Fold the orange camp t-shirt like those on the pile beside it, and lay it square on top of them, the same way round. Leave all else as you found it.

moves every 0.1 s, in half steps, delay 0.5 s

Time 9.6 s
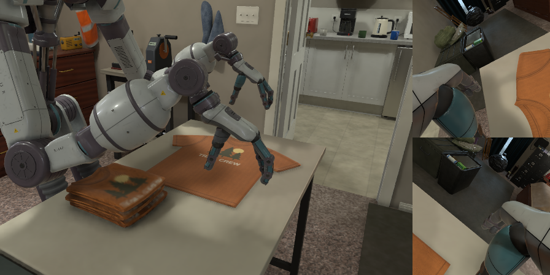C522 R515597428500600500594500467119t521487652i530630654m506630655e390598436 L540596565500600500406500533119t521513652i530370654m506370654e426594620

hold
R488496496501498502500
R470490492503496505500
R451482485507494507500
R441478482508494509500
R433476480510492510500
R426476478511490512500
R420474475512490514500
R416472473513490515500
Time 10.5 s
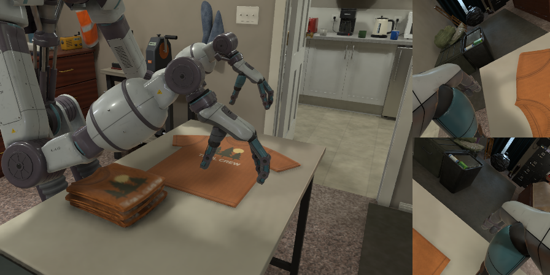C522 R511596427498600501595502468119t521487652i530630654m506630655e389598435 L540596565500600500406500533119t521513652i530370654m506370654e426594620

R413470472514490517500e469488458
R410470472514488517500e450470423
R409470470514488517500e429448386
R408468469514488517500e414428368
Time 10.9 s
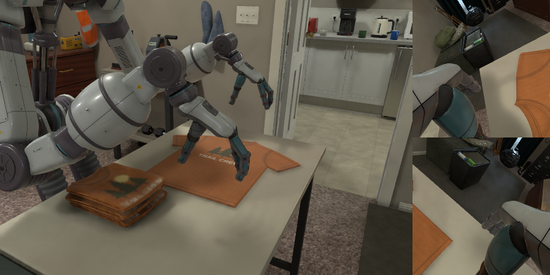C522 R497591423491599507596510474119t521486652i530630654m506630655e383597430 L540596565500600500406500533119t521513652i530370654m506370654e426594620

R408470469514488517500e408414369
R408470471513490515500e402402375
R411470474515490514500e403396387
R417472475515490514500e407394404
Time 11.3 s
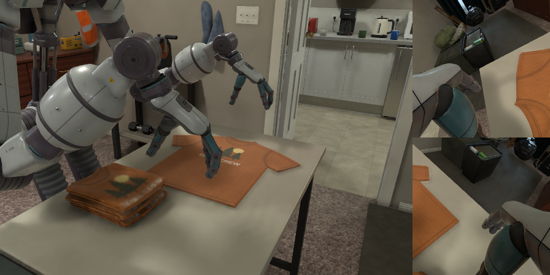C522 R479586418481597515596522483119t521486652i530630654m506630654e375595421 L540597565500600500406500533119t521513652i530370654m506370654e426594620

R424472474513492513500e415392418
R429476478513492513500e424400436
R436480481511492512500e440430461
R445482484510494510500e453446477
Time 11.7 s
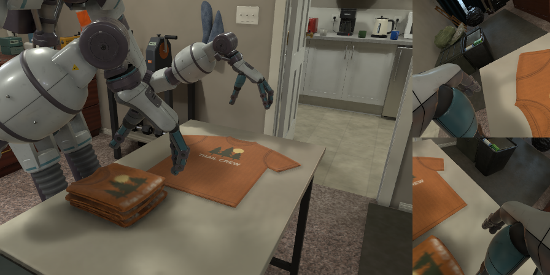C522 R461580413470593520594532492119t521486652i530630654m506630654e357578395 L540596565500600500406500533119t521513652i530370654m506370654e426594620

R465486488507496507500e467460484
R483494492e482476488
hold
hold
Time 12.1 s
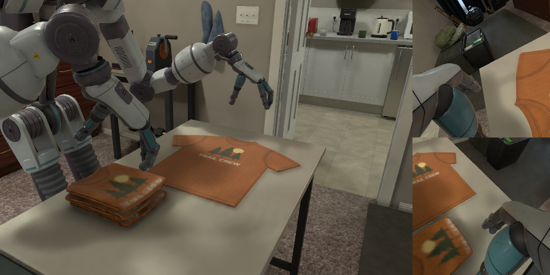C522 R445575408461588525591540502119t521486652i530630654m506630655e339558378 L540597565500600500406500533119t521513652i530370654m506370654e426594620

hold
R513502513496504498500t500502501i500498501m500498500 L502500492t500498501i500502501m500502500
R527506522494508495500t500505501i500497501 L502502482500502500500t500495501i500503501
R542508532492510491500t500501500i500499500m500499500 L505504472500504500500t500499500i500501500m500501500
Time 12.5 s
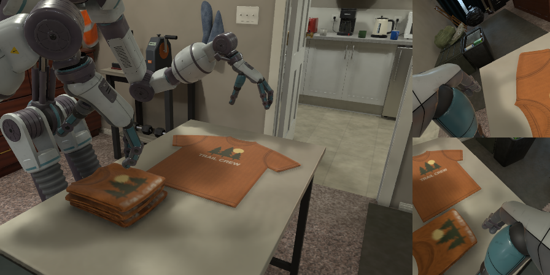C522 R439572407457586527590543506119t521486652i530630654m506630654e332550375 L540597565500600500406500533119t521513652i530370654m506370654e426594620

R551508535490512490500t500502501i500497501m500496500 L507504468500506500500t500498500i500503500m500504500
R556510542489514488500t500504500i500495500m500495500 L506506462t500496500i500505500m500505500
R558510542489516488500t500507501i500494500m500494500 L506506459500504500500t500493501i500506500m500506500
R559514544488516486500t500506500m500495500 L505506458500506500500t500493500i500506500m500505500
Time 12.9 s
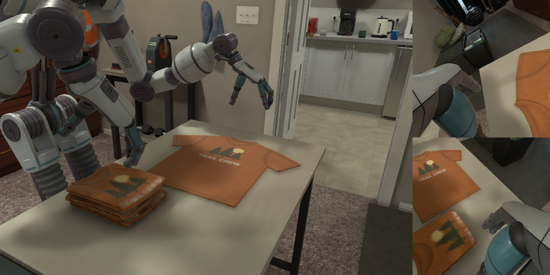C522 R440572408458587526590543503119t521488652i530628654m506629654e333550375 L540596564500600500406500533119t521512652i530372654m506371654e426594620

R562516547487516487500t500505500i500496500m500494500 L508506458500506500500t500494500i500506500m500505500
R564520551487516487500t500504500i500495500m500495500e560550531 L507510457500506500500t500495500i500506500m500505500
R566522550487516487500t500505500i500495500m500494500e562552537 L507512457497506499500t500494500i500506500m500506500
R566526550488514486500t500505500i500495500m500495500e559550540 L507512457497506499500t500493500i500506500m500505500
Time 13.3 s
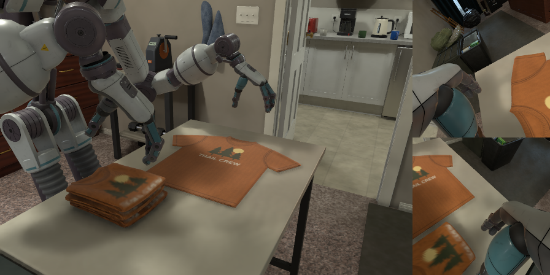C522 R451574415466591524593537493111t522493653i530623655m506625654e340554375 L541597558500600500407500536111t522507653i530377654m506375654e429595617

R563528549488514486500t500505500i500495500m500494500 L506514459500506500500i500506500m500506500
R562530547487514487500t500505500i500495500m500495500 L504514461t500494500i500506500m500505500
R559532544487514487500t500505500i500495500m500495500 L507512464499504498500t500494500i500506500m500506500
R556536542489514488500t500505500i500495500m500495500 L505516465499504498500i500505500m500505500
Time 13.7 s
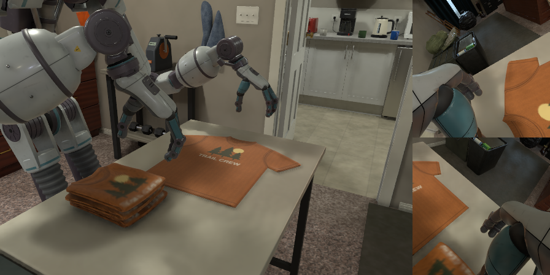C522 R464578424476595519594528479098t522499653i530617655m506618654e352562380 L543599549500600501408499540096t522500653i530385654m506382654e432595613

R552540540489512488500t500504500i500495500m500495500 L505518468500506500500t500495500i500505500m500505500
R549542536490512490500t500504500i500495500m500495500 L503520469t500496500m500505500
R545544534492510491500t500504500i500495500m500495500 L504518471497504499500t500495500i500504500m500505500
R542546532493508493500t500504500i500495500m500495500 L505520475m500505500
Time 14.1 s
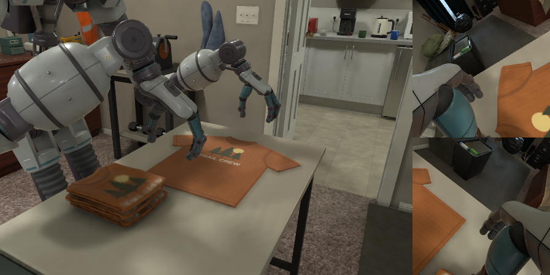C522 R477583433485598512593518468086t522505653i530611655m506611654e365571388 L544602541499600501410499543082t522493653i530392654m506389654e435596608

R536546528493508493500t500504500i500495500m500495500 L504520481500502500500t500496500i500503500m500505500
R534546525493506493500t500504500i500496500m500495500 L501520484500502500500i500502500m500501500
R530546523494506495500t500504500i500497500m500496500 L501520484t500490500i500507500m500503500
R527546518497504495500t499504500i500498500 L501520487500502500500t499500500i500501500m500501500
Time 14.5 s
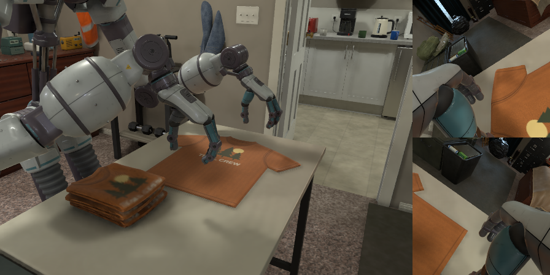C522 R487590440492599507591510460076t522510653i530605655m506606654e373579396 L545605535499600501411499546071t522487653i530398654m506394654e436596605

R523546516498504497500t500505500i500496500m500498500 L500522490500502500500t500499500i500501500m500502500
R519544514498502497500t499500500i500499500m500499500 L503518493t500503500m500502500
R516542513498502497500t500501500i500499500m500499500 L501520494t500501500
R511536509i500501500e498508508 L502516496
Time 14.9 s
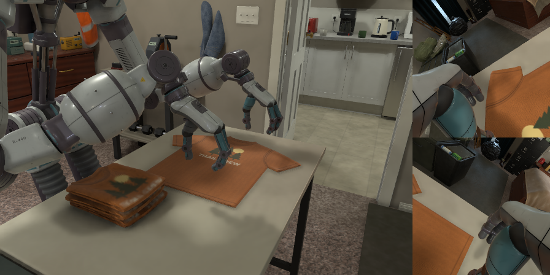C522 R496600446497600502589504454064t522515653i530599655m506599654e378584404 L545609530499600500412500547062t522483653i530401654m506399654e436597602

R509534506499502498500e499504506 L499518498
R508530504 L499516498
R507526503 L499512498
L500508500
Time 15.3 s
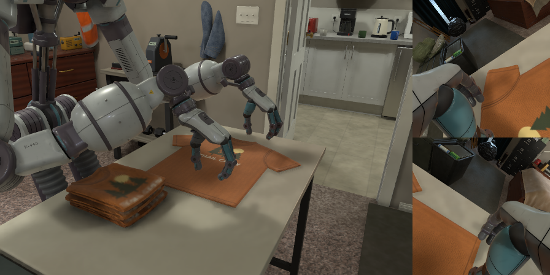C522 R500609449499600501588501452058t521518653i530596655m506597654e379587409 L546613528499600500412499548058t522481653i530403654m506402654e435598601

R501506502
hold
hold
hold
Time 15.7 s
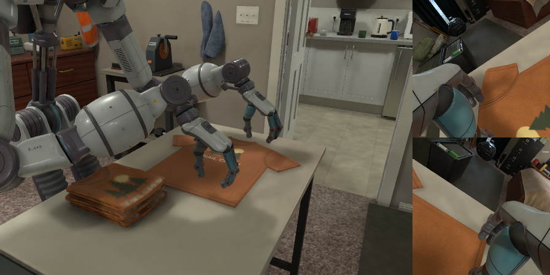C522 R502615450500600500587500451058t521519653i530597655m506597654e379588411 L546616528499600500412500548058t521481653i530403654m506402654e434598601

R500506500 L500506500
R500512500 L500512500
R500518500 L500518500
R502520499 L500520500
R500522500 L500522500
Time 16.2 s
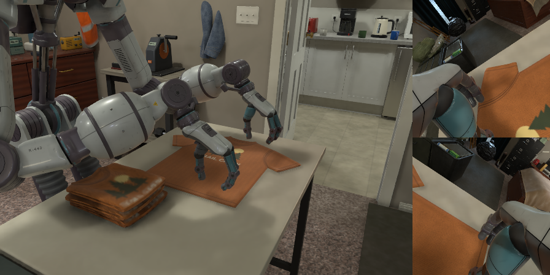C522 R503617450500600500587500451058t521519653i530597655m506597654e379589412 L546617528500600500412500548058t521481653i530403654m506402654e434598601

R500524500 L500524500
R501522502 L500522500
R501522502 L500520500
R500518500 L500518500
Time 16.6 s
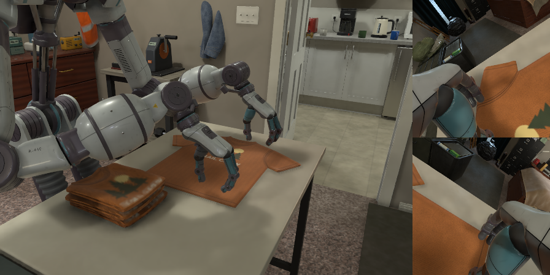C522 R503619450500600500587500451058t521519653i530597655m506597654e378589412 L546619528499600500412500548058t521481653i530403654m506402654e433598601

R500516500 L500516500
Rm500501500
Li500499500
L500510500m499500500
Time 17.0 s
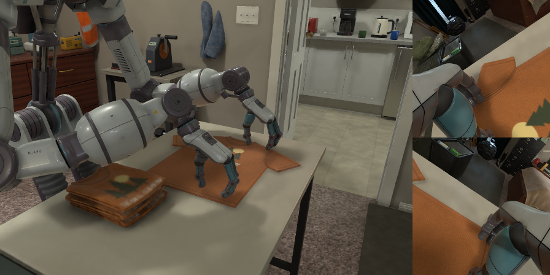C522 R503623450500600500587500451058t521519653i530597655m506597654e377590413 L546624528499600500412499548058t521481653i530403654m506402654e432599601

hold
Ri501500500
Rt500503500i500497500m500497500 Lt500497500i501503500m500503500
R502508499t501510499i500493499 Lt500494500m500502500
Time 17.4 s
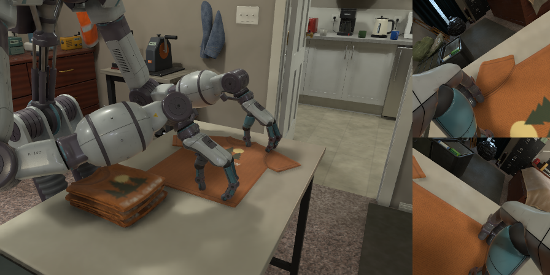C522 R503625451500600500587500451058t521519653i529597655m506596654e377590414 L546625528500600500412500548058t521481653i530404654m506403654e431599601

Rt501522497i500486498m500493499 Lt501482498i500511499m500505499
Rt502529494i500482497m500491498 Lt502471494i500518497m500509498
Rt502527493i500482497m500489498 Lt503468492i499521496m501511498
Rt501514496i500489498m500491499 Lt502480495i500515497m500510499
Rt500500501i500497500 Lt500495500i500506500
Rt499494503i500502501m500499501 Lt499504502i500500501m500502501
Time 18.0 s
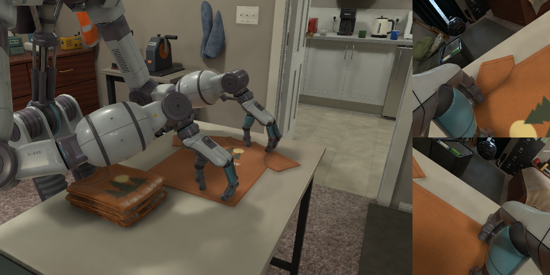C522 R503626451500600500587500451050t521523653i530593654m506595654e377590414 L546626528500600500412500548054t521479653i530405654m506404654e431599601

Rt499488504i500506502m500503502 Lt499512504i500494502m500498502
Rt499483504i500511503m500506502 L500504500t498519505i500489503m500495503
Rt499483504i500512503m500506502 Lt498520504i500487503m500494502
Rt499485503i500511502m500506502 Lt499517503i500488502m500494502
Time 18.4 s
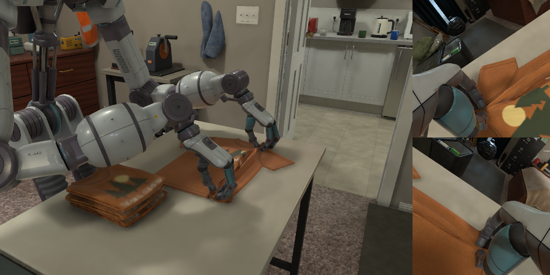C522 R503626451500600500587500451008t523551647i530575651m506583652e376591414 L546626528500600500412500548008t524448647i529425651m506416651e431599601

Rt499488501i500508501m499504501 Lt499513501i501491501m500495501
Rt499491501i500506501m499503501 Lt500509501i501493501
Rt499493501 Lm500497501
Rt500503500i500498500m500498500 Lt500497500i500502500m500503500
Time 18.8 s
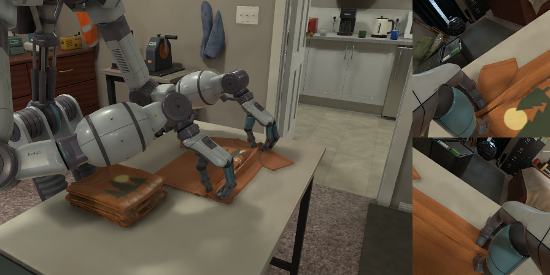C522 R503626451500600500587500451025t522537651i530581653m506585653e376591414 L546626528500600500412500548024t522462652i529419653m506416653e431599601

Rt501507499 Lt501492499m500502499
Rt502518497i500490498m501495499 Lt502480496i499511498m500506498
Rt502527493i500484496m501492497 Lt503470492i499517495m500508497
Rt503530491i500481495m500490497 L500508500t503470491i500519495m500510498
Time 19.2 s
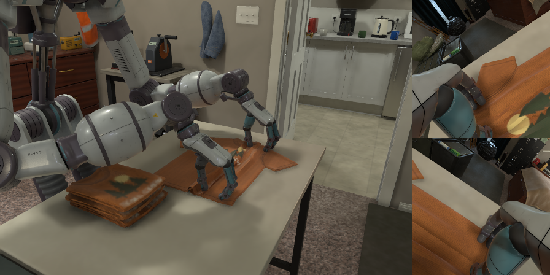C522 R503625451500600500587500451042t521526653i530589654m506588654e377590414 L546625528500600500412500548043t521474653i530411654m506411654e431599601

R500504500t502522493i500485496m500491498 Lt502479493i500514496m500508498
Rt501513495i500490497m500493499 Li500510498m500507499
Ri500489497m500494499 Lt501489496i500511497m500506499
Rt501514495i500487496m500494499 Lt501487495i500513496m500506499
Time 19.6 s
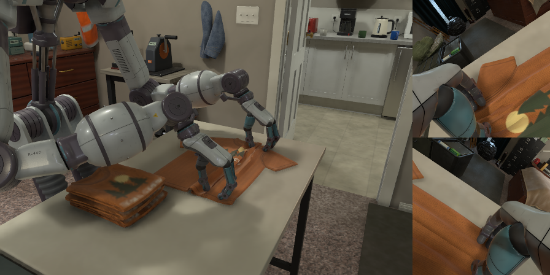C522 R503626451500600500587500451033t522532652i530586654m506586654e377591414 L546626528500600500412500548034t522468652i530414654m506414653e431599601

Rt501513495 Lt501486495i500513496m500506499
R500500500t501516494i499485495m500495499 Lt501485494i499515495m500506499
Ri499484495m500494499 L500504500t501484494i499516495m500506499
Rt501517493 Lt501483493i500517494m501506498
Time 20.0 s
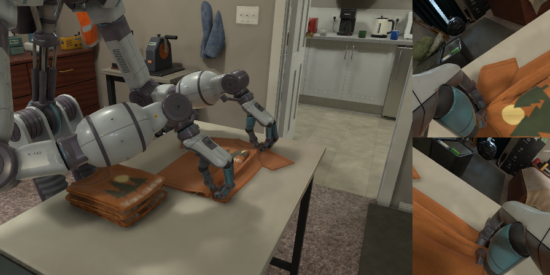C522 R503626451500600500587500451000t524554647i530574652m506575651e376591414 L546626528500600500412500548000t524446647i529427652m506425651e431599601

Rt502519492i500483494m501494498 Lt501482493m501506498
Ri500482494m501494498 Lt501481492i500518493m501507498
Rt502520491i499482493 Lt501481492
Rt501521491i499481493m500493498 Li499519493
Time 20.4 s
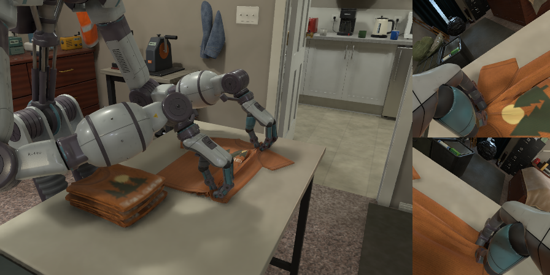C522 R503626451500600500587500451000t523554648i530573652m506571651e376591414 L546626528500600500412500548000t524446648i529427652m506428652e431599601

Lt501480492m500507497
Rm500493497
Rt502522490i498480492m500492497 L500506500i499520492m500507497
Rt502523490 Lt501479490m500507497
Li499521492
Ri499480492 Lm500507497
Rt503524489m501492496
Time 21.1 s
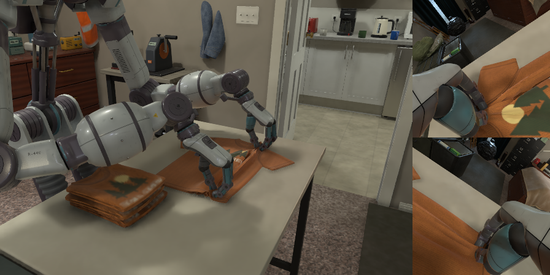C522 R503626451500600500587500451000t524554650i531572654m506569653e376590414 L546626528500600500412500548000t524446649i530427653m507430652e431599601

Ri500479491 Li499521492
R501502497 L500504500t501478490
R501494497 L500496500m501507497
R503482498 L503484501i500522491
R504468499 L504470499
R504460499e516490489 L506460498t501477490e516496491
R503456498 L505456497m500504499
R505454497 L505454497
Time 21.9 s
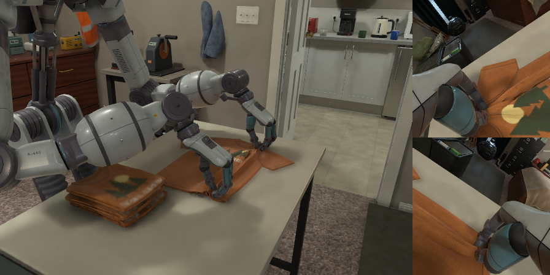C522 R503625450500600500587500451000t524554650i531571654m506568653e376590414 L546625528500600500412500548000t524446650i529427654m506432652e431599601

R506452498 L505452497t500477489i498523491
R504454499 L505452497m500503499
R505454497 L503454498i497523491
R505456497 L503458498t501477489
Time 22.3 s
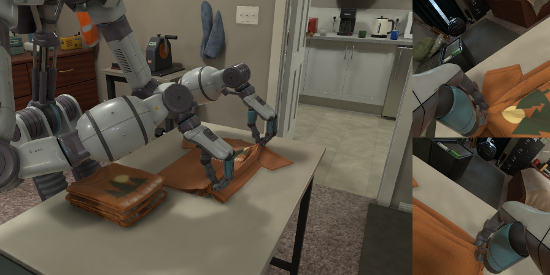C522 R504619450500600500587500451000t524554650i532571654m506567653e378590412 L547619528500600500412500548000t525446650i532427654m507436650e433599600

R503464498 L503464498t501476489i497523490
R502472499 L503472498
R502484499 L502484499i498524490m500503498
hold
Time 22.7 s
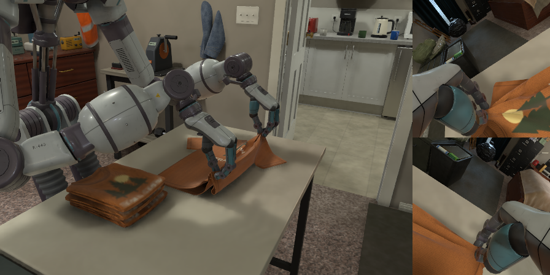C522 R505609450500600500587500451000t524554650i532571654m506567653e382588411 L548610527500600500412500548000t525445650i533427655m506437651e437597599

R500500500 L500500500
Li500525490
hold
hold
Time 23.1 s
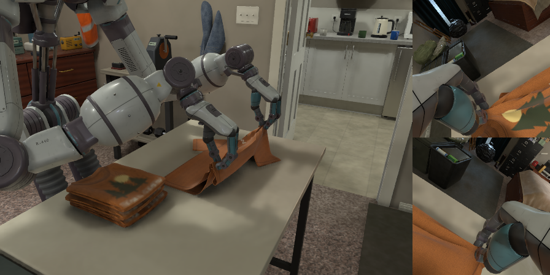C522 R505603449500600500587500451000t524554650i532571654m506567653e386587411 L548603526500600500412500548000t524445650i532427655m506437651e441596598

hold
Lm500503499
hold
hold
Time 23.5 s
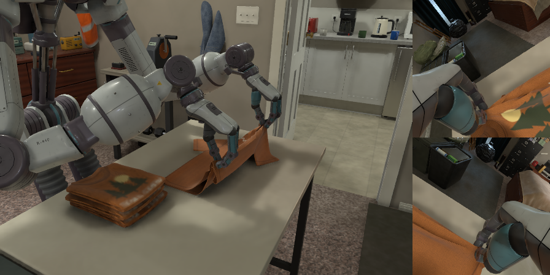C522 R505602449500600500587500451000t524554650i532571654m506567653e386587410 L548602526500600500412500548000t523445650i530427655m506437651e442596598

Lt502476489m501503499
R500494500 L502494499
R503482498 L503482498
R507468495e518490490 L508468497m500504498
R508460494e524486489 L509460496t502476488
R509456496 L511454495
R513450494 L512448492
R514446493 L513446494i497525489
